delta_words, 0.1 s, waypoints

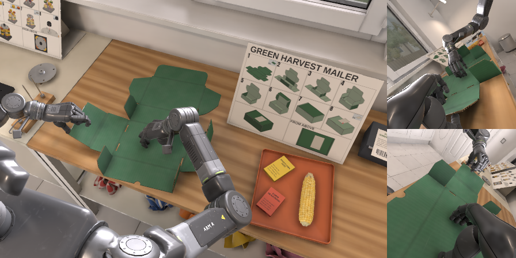R -156 951 573, -1 100 1, -95 -1 31, 70, tips 15 2 124, 21 87 125, 4 87 125, -12 90 122, -27 92 108. L -413 904 624, 48 88 1, -88 48 -2, 29, tips 17 -17 107, 16 -79 108, 6 -43 74, -10 -40 66, -21 -39 59. Base. Camera 1728, -2 83 56, 100 3 0

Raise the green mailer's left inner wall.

R down 12 near 2 tipnear 1 tipright 1 close 3t501505500i499501500m500502501r500500500l500500500 L right 42 up 10 near 6 tipleft 10 open 1t500500500m500500500r500500500l500500500 B500500500
